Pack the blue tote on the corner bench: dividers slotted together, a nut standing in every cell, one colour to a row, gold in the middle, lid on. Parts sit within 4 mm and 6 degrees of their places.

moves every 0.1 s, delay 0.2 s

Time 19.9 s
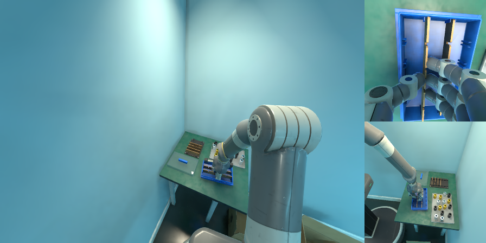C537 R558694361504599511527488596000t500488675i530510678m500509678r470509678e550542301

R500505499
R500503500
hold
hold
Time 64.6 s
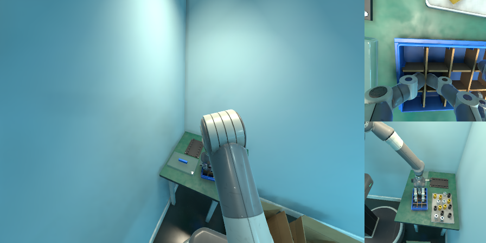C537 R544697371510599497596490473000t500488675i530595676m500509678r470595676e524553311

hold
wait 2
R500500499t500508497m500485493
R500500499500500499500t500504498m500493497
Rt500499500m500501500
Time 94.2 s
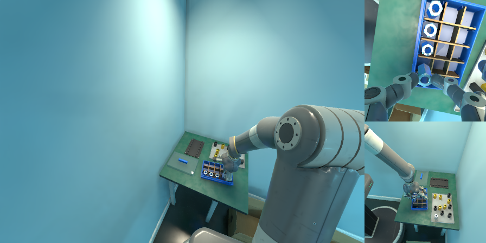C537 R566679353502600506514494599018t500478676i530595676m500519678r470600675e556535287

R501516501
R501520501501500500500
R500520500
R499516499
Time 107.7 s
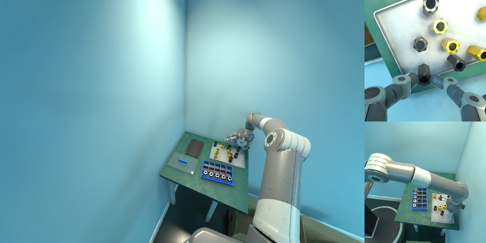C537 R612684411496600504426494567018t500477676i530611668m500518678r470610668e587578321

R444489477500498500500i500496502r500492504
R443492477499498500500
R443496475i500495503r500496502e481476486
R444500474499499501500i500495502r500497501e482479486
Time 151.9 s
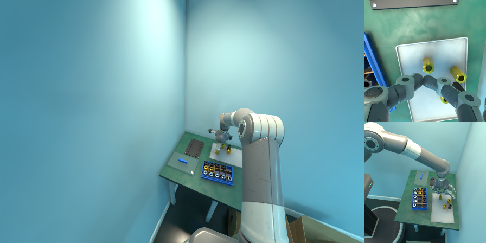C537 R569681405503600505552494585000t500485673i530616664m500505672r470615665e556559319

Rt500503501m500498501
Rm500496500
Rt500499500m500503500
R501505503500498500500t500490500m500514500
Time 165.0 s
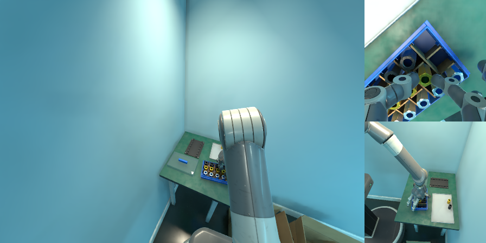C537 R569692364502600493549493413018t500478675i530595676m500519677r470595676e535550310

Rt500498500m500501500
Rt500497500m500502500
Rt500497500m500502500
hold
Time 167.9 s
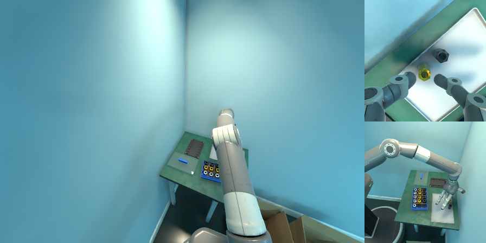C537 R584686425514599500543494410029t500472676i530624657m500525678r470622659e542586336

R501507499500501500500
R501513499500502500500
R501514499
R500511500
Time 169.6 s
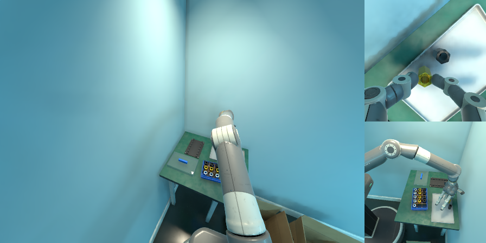C537 R584688424514599500541494409019t500477676i530622659m500519678r470618662e541586336

R495483452500498500500i500492506r500496503
R494489445499498500500i500492505r500493504
R494491441499498500500i500492505r500493504
R493495441499498500500i500495503r500496502
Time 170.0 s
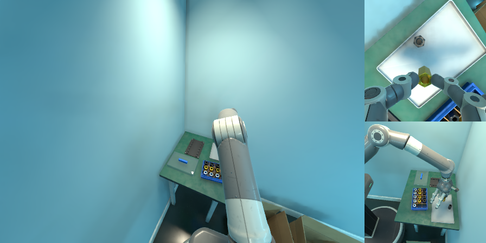C537 R583677408514599502543495410018t500478675i530612667m500519678r470611668e537566325

R494499442498498500500i500494503r500495503
R495503448r500495503
R495506455499499500500
R496507463499499500500i500495502r500498501
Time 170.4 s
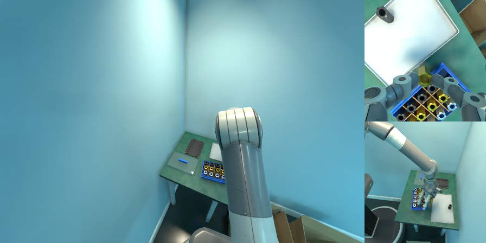C537 R580675383514599502546495411018t500478675i530604672m500519678r470604672e533549309

R497507469499499500500
R498508477i500495502r500499500
R499508485499499500500
R500505492
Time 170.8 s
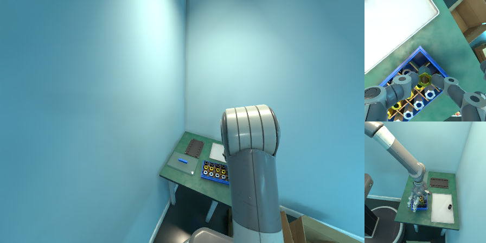C537 R578678365514599502548495412018t500478675i530598675m500519678r470599675e533542300

Rr500497501
R500500499
hold
R500500500
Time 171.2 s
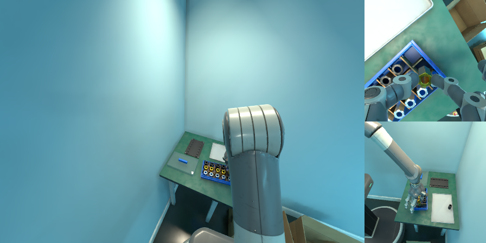C537 R578680361514599502549495413018t500478675i530595676m500519678r470597675e533541299

R501506501
R501514501499501501500
R501519501
R501520501
R501517500
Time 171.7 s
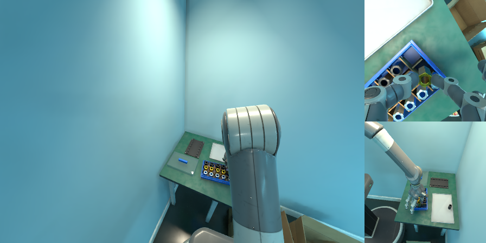C537 R578683361513599501548494413018t500478675i530595676m500519678r470596676e534543302

R500512500
R499507500
hold
hold
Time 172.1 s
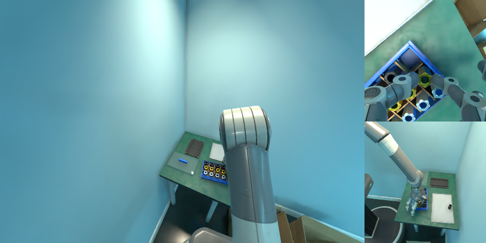C537 R579691361513599500548494412018t500478675i530595676m500519678r470596676e534547307

hold
Rt500509497m500487495r500499500
Rt500502499m500497499r500499500
Rt500499500m500501500r500501500
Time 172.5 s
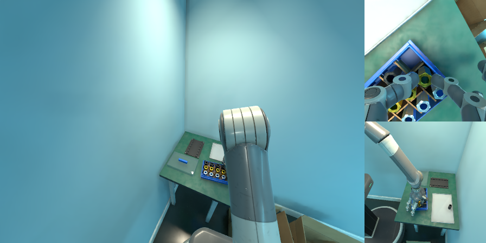C537 R578692361513599501548494412018t500478675i530595676m500519678r470596676e534547307

Rt500497500m500502500r500501500
Rt500496500m500503500
hold
Rm500502500
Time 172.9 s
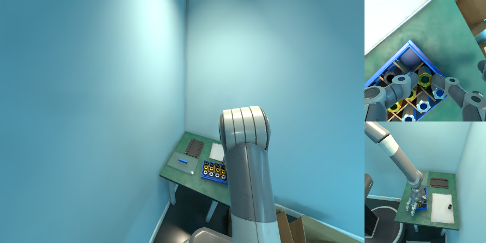C537 R578692361513599501548494412021t500476676i530595676m500521678r470596676e534547307

hold
R501498501
R502489503500498500500m500501500
R504482509500495500500i500512494m500501500r500512494
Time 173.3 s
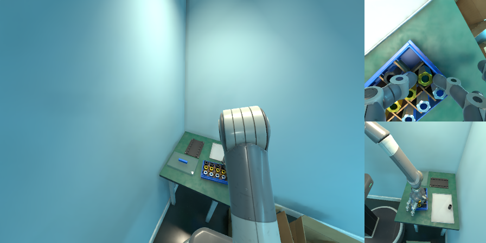C537 R578692361513599501548494412026t500473676i530595676m500523678r470596676e534547307

R507481522501491499500i500520489m500501500r500517490
R510485536501486498500i500520488m500501500r500516490
R513489546501482498500t500499500i500516489r500515489
R515493550502481498500i500511491m500501500r500513490
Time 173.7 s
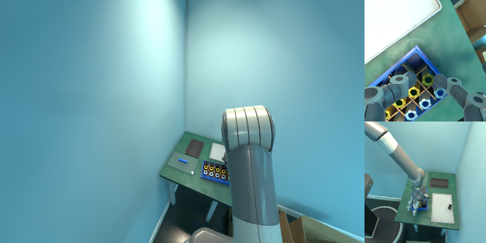C537 R580685367514599503555495416028t500473676i530605671m500524678r470606671e535546306

R516496552503480498500i500507494
R516497552503480498500i500504496r500505496
R516500549503481498500r500503498
R516502546504483499500
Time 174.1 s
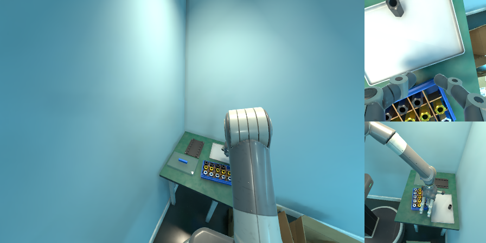C537 R586682388515598509576494436029t500472676i530622659m500525678r470622659e541552313

R513504540504485499500
R511506535503487499500e521517513
R508507529503489500500e520516511
R508507523503492500500
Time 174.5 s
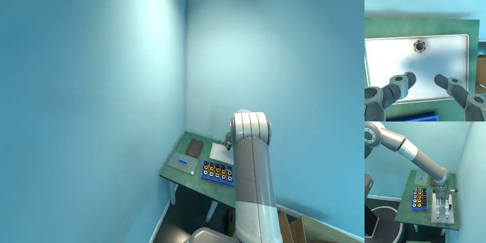C537 R593682409514598516590494458030t500472676i530624657m500526678r470625657e549561321

R505507515502494500500
R502507510502495500500
hold
hold
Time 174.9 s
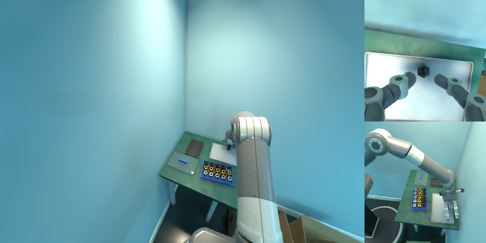C537 R596686419512597520595494471030t500472676i530624657m500526678r470625657e556568326

hold
R501507500500499500500
R502514500
R501514500
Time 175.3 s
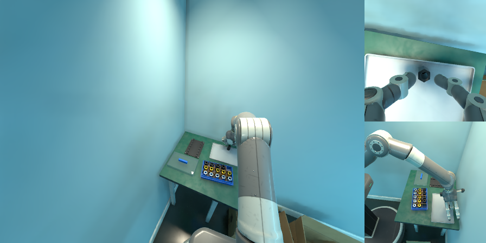C537 R596686420512597521596494473030t500472676i530624657m500526678r470625657e557569326

R500509500
R500505500
hold
hold
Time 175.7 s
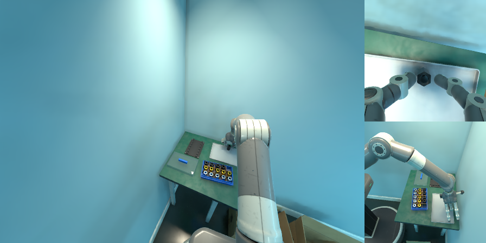C537 R597692420511597521596494474030t500472676i530624657m500526678r470625657e558572328

hold
Rt500504500m500495500
hold
Rt500504500m500495500
Rt500504500m500495500
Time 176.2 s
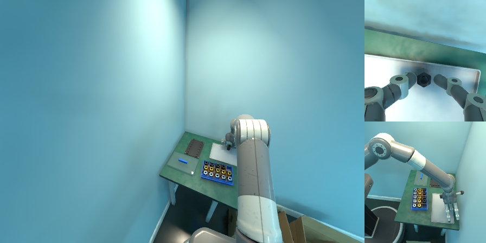C537 R597692420512597521596494474026t500474676i530624657m500523678r470625657e558572328

Rt500499500m500495500
Rt500502500m500496499
Rt500507498i500496504m500489496r500497503
Rt500513495i500493506m500483492r500493506
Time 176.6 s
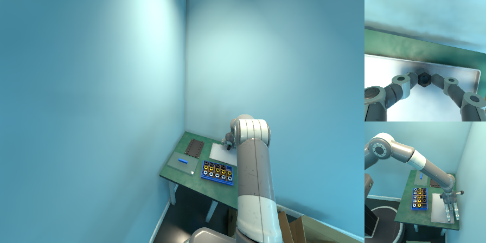C537 R597692420512597521596494474021t500475676i530624657m500519678r470625657e558572328

R500494500t500514495i500492506m500482492r500492507
R499482499t500515495i500492506m500481492r500492506
R497472493500496500500t500514495i500492506r500492506
R494466481500490500500i500492505r500492506
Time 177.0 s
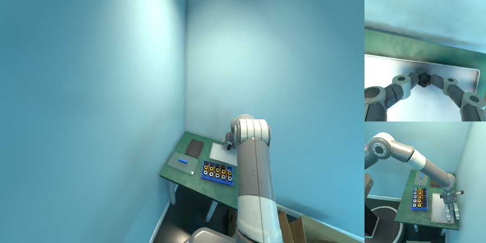C537 R596691420512597521596494474018t500477675i530617663m500518677r470618663e557571328

R491469466500484500500i500492505r500492505
R486477451500479500500i500492505r500493504
R482486443499476500500i500492505r500496502
R482492441499476501500i500492505r500494503
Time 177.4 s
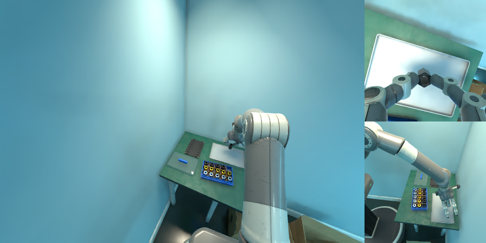C537 R593677409508597524599494492018t500477675i530607669m500518677r470608670e558558318

R484498446499478501500i500492504r500493504
R487503453499480501500
R488506461499483501500r500495502
R491507468499486501500
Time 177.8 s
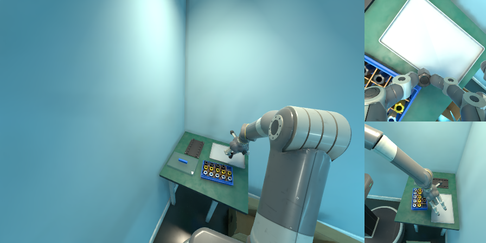C537 R585675385500597525596493527018t500477675i530598675m500518677r470601674e562543299

R493508476499489500500i500498501r500498501
R495509484499492500500r500498501
R497507491499495501500
R499503496
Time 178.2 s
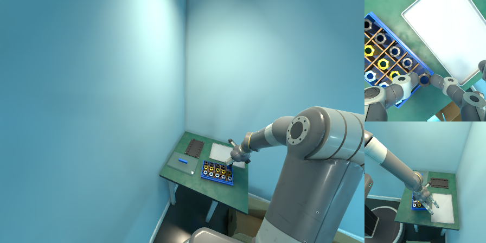C537 R581678372495597524589493546018t500477675i530595676m500518677r470597676e566539291

hold
hold
hold
R502508500
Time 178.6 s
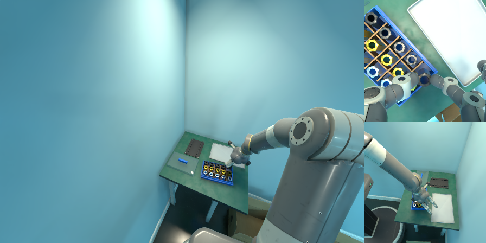C537 R581680370493597524587494548018t500477675i530595677m500518677r470595676e567539291

R502517499501500500500
R501521500
R500520500
R499516499
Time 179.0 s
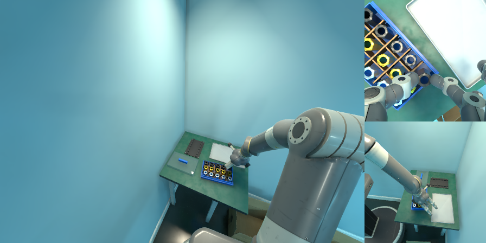C537 R581685370493597524587494548018t500477675i530594677m500518677r470595676e569540293

R500511499
R500505499
R500501500
hold
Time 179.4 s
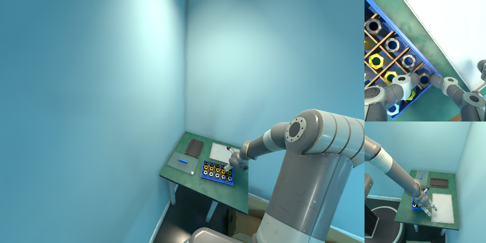C537 R581691370493597524587494548018t500477675i530594677m500518677r470595676e572544297

hold
Rt500507498m500490497
Rt500499500m500499500
Rt500498500m500501500
Rt500497500m500502500
